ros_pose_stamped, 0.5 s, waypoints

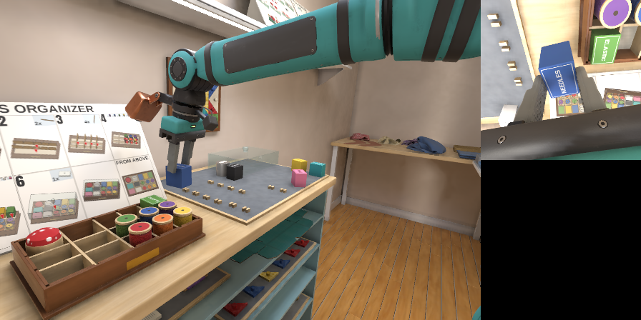R 677 -186 977, 20 -5 -98, 20 98 -1, 38. Camera 365 355 1136, 27 -94 -22, -96 -28 4
pose: {position: {x: 0.6769, y: -0.1856, z: 0.9770}, orientation: {x: 0.101, y: 0.990, z: -0.014, w: 0.102}}
gripper: {position: 0.0377}

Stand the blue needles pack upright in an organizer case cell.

pose: {position: {x: 0.7366, y: -0.0295, z: 0.9661}, orientation: {x: 0.182, y: 0.978, z: -0.016, w: 0.103}}
gripper: {position: 0.0328}
